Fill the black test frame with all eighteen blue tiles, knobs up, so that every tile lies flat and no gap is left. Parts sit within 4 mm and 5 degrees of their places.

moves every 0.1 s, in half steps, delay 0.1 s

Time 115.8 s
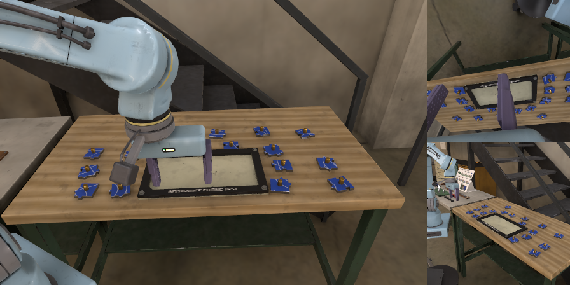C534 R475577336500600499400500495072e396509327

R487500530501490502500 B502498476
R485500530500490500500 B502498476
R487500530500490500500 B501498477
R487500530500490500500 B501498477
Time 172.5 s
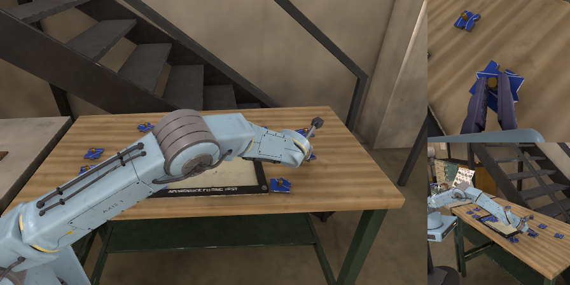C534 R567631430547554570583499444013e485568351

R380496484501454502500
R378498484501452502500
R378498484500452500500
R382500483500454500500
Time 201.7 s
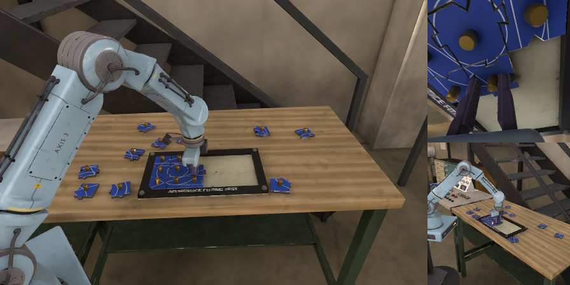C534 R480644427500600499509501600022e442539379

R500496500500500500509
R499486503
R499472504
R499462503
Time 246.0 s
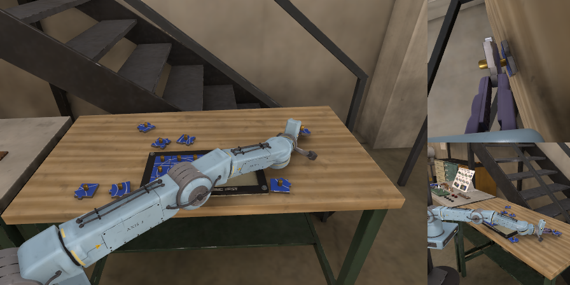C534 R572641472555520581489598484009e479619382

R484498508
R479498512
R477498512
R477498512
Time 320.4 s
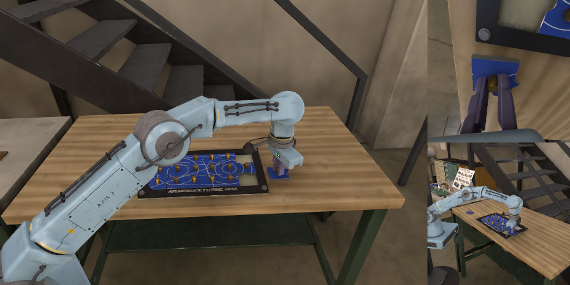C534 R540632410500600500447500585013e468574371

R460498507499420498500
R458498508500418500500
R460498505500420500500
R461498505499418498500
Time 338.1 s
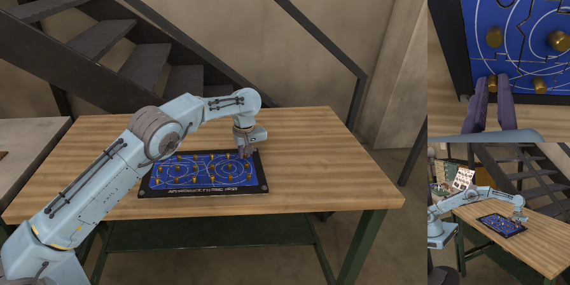C534 R520644440501600500405500468013e465580381

hold
hold
R500496500500500500509
R497486499
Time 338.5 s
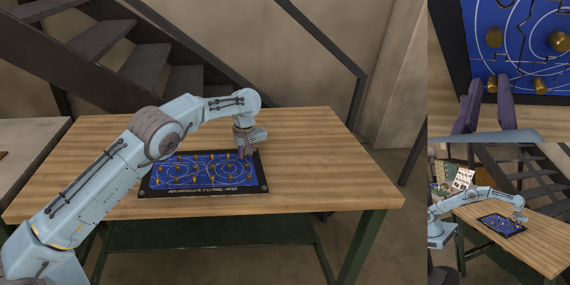C534 R520644440501600500405500468021e465580381

R495472498
R495452498
R494436494500500500515
R487426487
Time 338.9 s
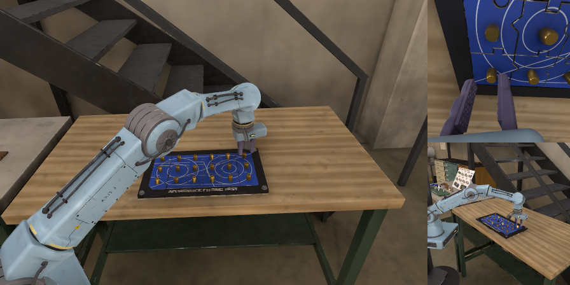C534 R519638440501600500405500468030e463578381

R478426480500500500523
R473432477
R476446479
R483464482
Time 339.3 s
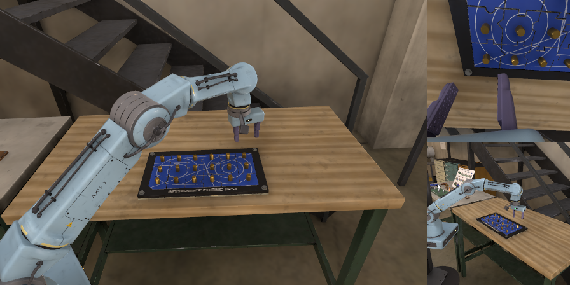C534 R515622436501600500405501468059e459568376

R490480489
R494492496
R497498499
hold
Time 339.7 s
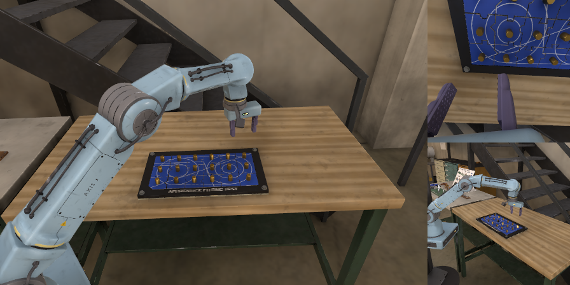C534 R512617433501600500405500468059e456563374

hold
hold
hold
hold
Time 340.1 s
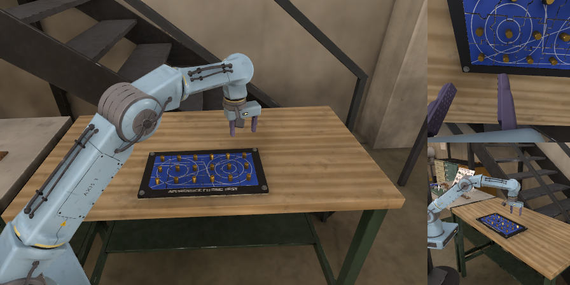C534 R512617433500600500405500468059e456563374

hold
hold
hold
hold
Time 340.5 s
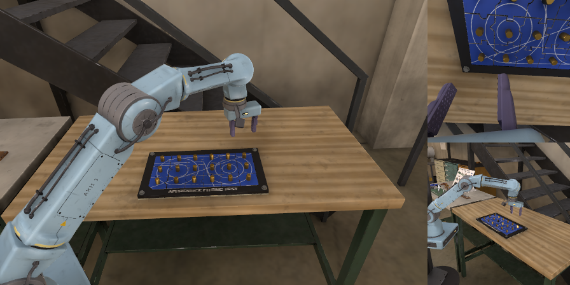C534 R512617433500600500405500468059e456563374

done
